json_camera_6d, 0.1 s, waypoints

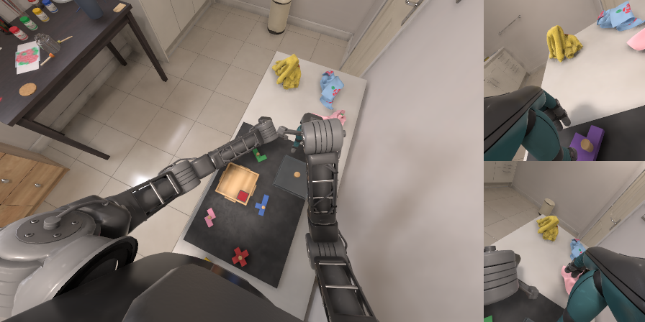R 201 -89 569, 0 31 95, 41 -87 28, 96, tips 15 -12 123, 21 106 124, 4 106 125, -13 107 122. L 121 -150 840, 0 31 95, -11 95 -30, 34, tips 15 -23 124, 23 -71 126, 6 -72 125, -10 -40 66. Camera 824, 0 -31 -95
{"right": {"position": [0.201, -0.089, 0.569], "rotation": [-0.911, -0.392, 0.128, 0.412, -0.866, 0.281], "gripper": 0.096, "thumb": [0.015, -0.012, 0.123], "index": [0.021, 0.106, 0.124], "middle": [0.004, 0.106, 0.125], "ring": [-0.013, 0.107, 0.122]}, "left": {"position": [0.121, -0.150, 0.840], "rotation": [0.994, 0.101, -0.031, -0.106, 0.947, -0.305], "gripper": 0.034, "thumb": [0.015, -0.023, 0.124], "index": [0.023, -0.071, 0.126], "middle": [0.006, -0.072, 0.125], "ring": [-0.010, -0.040, 0.066]}}

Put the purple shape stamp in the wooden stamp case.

{"right": {"position": [0.201, -0.089, 0.569], "rotation": [-0.911, -0.392, 0.127, 0.412, -0.867, 0.281], "gripper": 0.096, "thumb": [0.015, -0.012, 0.123], "index": [0.021, 0.106, 0.124], "middle": [0.004, 0.106, 0.125], "ring": [-0.013, 0.107, 0.122]}, "left": {"position": [0.135, -0.131, 0.861], "rotation": [0.989, 0.139, -0.042, -0.145, 0.941, -0.305], "gripper": 0.034, "thumb": [0.015, -0.022, 0.125], "index": [0.023, -0.072, 0.126], "middle": [0.006, -0.072, 0.126], "ring": [-0.010, -0.040, 0.066]}}
